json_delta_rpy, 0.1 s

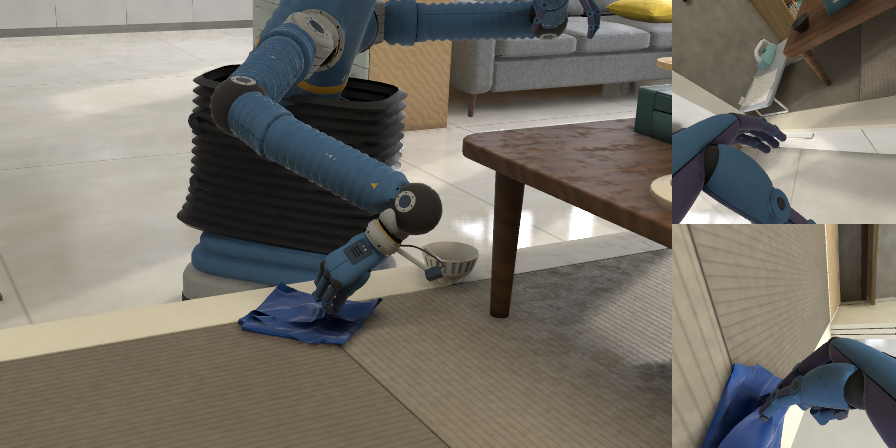R 472 -1007 57, -43 34 -84, -55 -83 -5, 0, tips 16 29 144, 16 43 143, 6 36 75, -9 34 61. L 703 -28 426, 0 0 -100, -100 0 0, 116, tips 15 27 139, 23 -111 142, 6 -111 142, -10 -112 137. Camera 993 -2520 749, -31 90 -32, 94 33 2

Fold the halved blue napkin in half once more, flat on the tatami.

{"right": {"position": {"x": -0.9, "y": 0.8, "z": 1.5}, "rotation": {"roll": -0.4, "pitch": -0.6, "yaw": 0.0}}}
